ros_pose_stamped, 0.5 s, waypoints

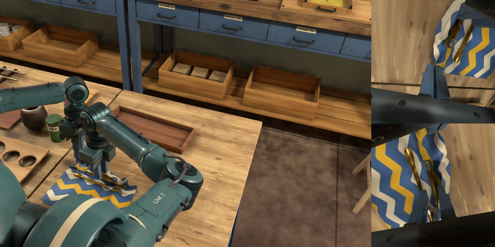R 467 26 34, 1 6 -100, 99 -12 0, 19. L 505 122 40, -20 0 -98, -98 -1 20, 2. Base. Camera -148 -415 816, 74 23 -63, 33 -94 4
right_pose: {position: {x: 0.4669, y: 0.0264, z: 0.0336}, orientation: {x: -0.749, y: -0.662, z: -0.024, w: 0.019}}
right_gripper: {position: 0.0191}
left_pose: {position: {x: 0.5047, y: 0.1219, z: 0.0396}, orientation: {x: 0.706, y: -0.701, z: -0.070, w: 0.073}}
left_gripper: {position: 0.0017}
base: {forward: 0.0000, left: 0.0000, turn_left: 0.000}

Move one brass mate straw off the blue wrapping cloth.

right_pose: {position: {x: 0.4702, y: 0.0272, z: 0.0323}, orientation: {x: -0.753, y: -0.657, z: -0.028, w: 0.024}}
right_gripper: {position: 0.0161}
left_pose: {position: {x: 0.5047, y: 0.1220, z: 0.0395}, orientation: {x: 0.706, y: -0.701, z: -0.071, w: 0.073}}
left_gripper: {position: 0.0001}
base: {forward: 0.0000, left: -0.0002, turn_left: 0.000}
